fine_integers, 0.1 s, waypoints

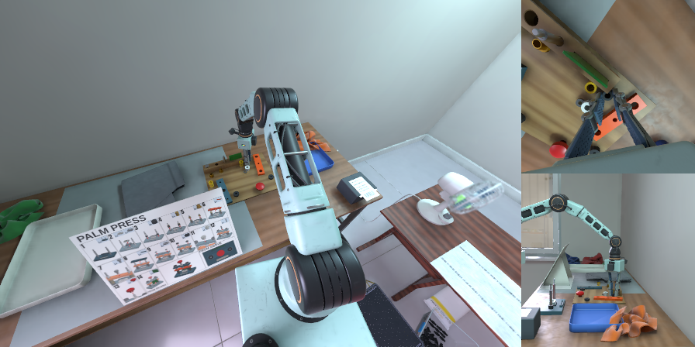R 659 47 34, 0 0 -100, 91 -42 0, 20. Base. Camera -6 119 736, 62 -13 -78, -21 -98 0
65949,4737,3391,26442,16901,18,2015,0,0,0

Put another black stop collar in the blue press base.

65818,4514,4228,26443,16899,27,4,45,0,-1
